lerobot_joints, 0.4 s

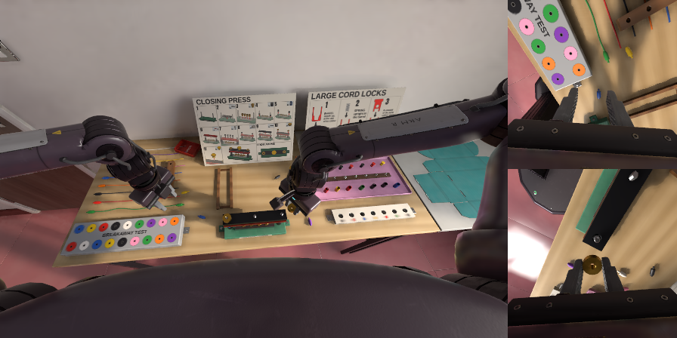R joints 102 38 -118 128 -68 -5 -131, 337 -134 142, 0 0 -100, 80 60 0, 27. L joints 113 66 -128 126 -71 -2 -149, 366 273 157, 0 0 -100, 90 -43 0, 42. Torso joints 793. Base. Head -2 56. Camera 126 -1 692, 55 -2 -83, -3 -100 0
{"right_j1.pos": 101.9, "right_j2.pos": 38.4, "right_j3.pos": -118.3, "right_j4.pos": 128.0, "right_j5.pos": -67.9, "right_j6.pos": -5.1, "right_j7.pos": -130.8, "right_grip.pos": 25, "left_j1.pos": 112.7, "left_j2.pos": 65.5, "left_j3.pos": -127.8, "left_j4.pos": 125.7, "left_j5.pos": -70.7, "left_j6.pos": -2.2, "left_j7.pos": -148.6, "left_grip.pos": 38, "t1.pos": 793.0, "forward.pos": 0.0, "left.pos": 0.0, "turn_left.pos": 0.0, "pan.pos": -1.6, "tilt.pos": 56.2}

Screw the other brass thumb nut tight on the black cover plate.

{"right_j1.pos": 103.4, "right_j2.pos": 31.4, "right_j3.pos": -118.1, "right_j4.pos": 128.2, "right_j5.pos": -66.7, "right_j6.pos": -3.8, "right_j7.pos": -149.7, "right_grip.pos": 0, "left_j1.pos": 112.6, "left_j2.pos": 65.5, "left_j3.pos": -127.8, "left_j4.pos": 125.7, "left_j5.pos": -70.6, "left_j6.pos": -2.2, "left_j7.pos": -148.6, "left_grip.pos": 38, "t1.pos": 793.5, "forward.pos": 0.0, "left.pos": -0.1, "turn_left.pos": 0.0, "pan.pos": -1.7, "tilt.pos": 56.2}
